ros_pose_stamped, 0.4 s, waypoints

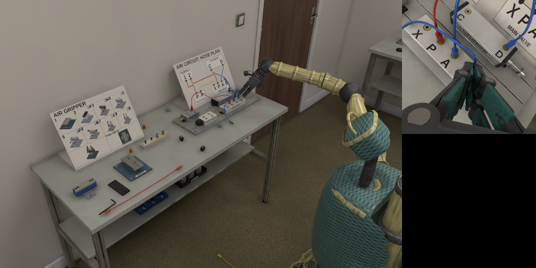R 986 -322 914, 45 29 -84, 53 -85 -1, 2. Base. Camera -335 1255 2029, 60 -56 -57, -68 -73 0
pose: {position: {x: 0.9860, y: -0.3221, z: 0.9145}, orientation: {x: -0.924, y: -0.263, z: -0.266, w: 0.081}}
gripper: {position: 0.0018}
base: {forward: 0.0000, left: 0.0000, turn_left: 0.000}

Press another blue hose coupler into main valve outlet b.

pose: {position: {x: 0.9867, y: -0.3223, z: 0.9126}, orientation: {x: -0.924, y: -0.263, z: -0.264, w: 0.081}}
gripper: {position: 0.0000}
base: {forward: -0.0001, left: 0.0000, turn_left: 0.000}
